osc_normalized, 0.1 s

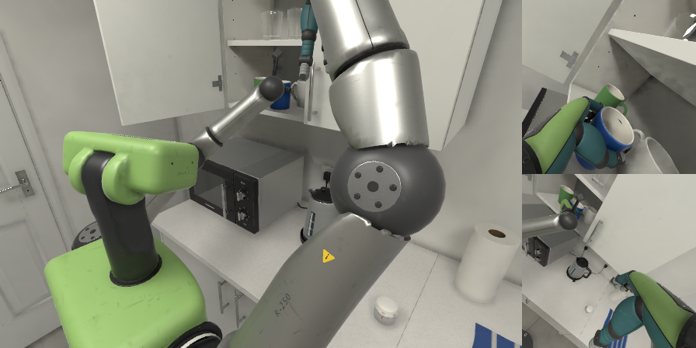R 375 -108 714, 0 0 -100, 98 21 0, 96, tips 15 -12 123, 21 106 124, 4 106 125, -13 107 122, -28 104 102. L 748 319 596, 96 11 -26, 12 -99 0, 74, tips 15 -5 125, 21 -97 127, 4 -90 125, -13 -91 122, -27 -92 108. Camera -45 -402 758, 62 65 -43, 72 -69 -1

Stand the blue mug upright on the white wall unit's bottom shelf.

[0.000, 0.000, 0.000, 0.000, 0.000, 0.000, -1.00, 0.000, 0.000, 0.000, 0.000, 0.000, 0.000, 0.000, 0.000, 0.000, 0.000, 0.000, 0.000, 0.000, 0.000, 0.000, 0.002, 0.002, -0.004, 0.000, 0.000, 0.000, -0.23, -0.003, 0.044, 0.010, 0.000, -0.016, -0.003, 0.000, -0.016, 0.003, 0.000, 0.000, 0.000, 0.000, 0.000, 0.000]
